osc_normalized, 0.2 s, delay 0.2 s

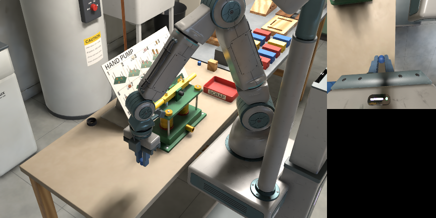R 277 321 114, 1 0 -100, -100 -5 -1, 17. Base. Camera -292 920 965, 49 -62 -61, -78 -63 0

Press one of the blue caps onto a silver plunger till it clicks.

[0.061, -0.151, 0.221, 0.000, 0.000, 0.000, 0.99, 0.000, 0.000, 0.000]
